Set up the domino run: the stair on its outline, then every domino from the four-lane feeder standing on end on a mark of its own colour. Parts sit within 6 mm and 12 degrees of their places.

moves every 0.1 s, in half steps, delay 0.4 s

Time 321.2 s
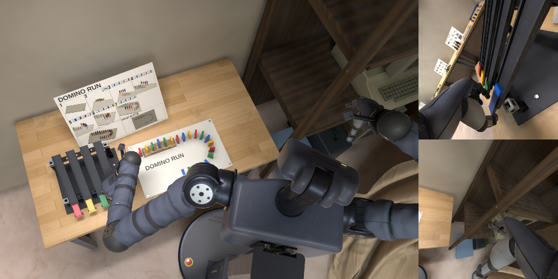C566 R627719366500600500517500598096t515488623i521606624m504606625r487607622l472604602e682667285 L435851335512596473591500541023t516479624i516426625m506456574r490460566l479461559e456774284

Lt499497500i499503500
Lt499496500
Lt500496500i500504500
Lt500496500i500504500
Lt500497500
Lt500497500i500504500
Lt500497500i500504500
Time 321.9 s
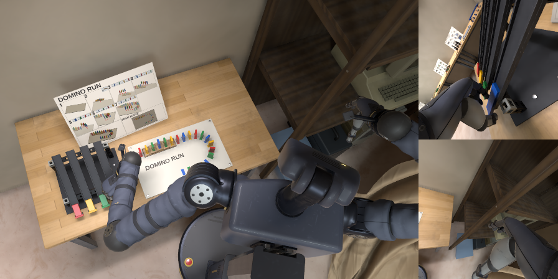C566 R627719366500600500517500598096t515488623i521606624m504606625r487607622l472604602e681667285 L435852335512596473591500540019t515476624i515428625m506456574r490460566l479461559e456775284

Lt500497500i500504500
Lt500496500i500504500
Lt500501500i499500500
Lt500497499i500504499
Lt501492498i501508498m500500497r500500497l500500498
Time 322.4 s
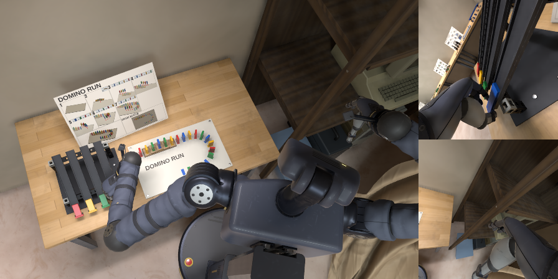C566 R627719366500600500517500598096t515488623i521606624m504606625r487607622l472604602e681667285 L435852335512596473591500540012t515472624i515433625m506456574r490460566l479461559e456775283

Lt501489497i502511497
L502494496m500500497r500500497l501500497
L505486494501500498500t500489497i501510497m500500497r500500497
L511474490508506497500m500500497l501499498
L521464488517514497500m500500497r500500497l500500498
L545474504523522498500t501490497m500500497l500500498
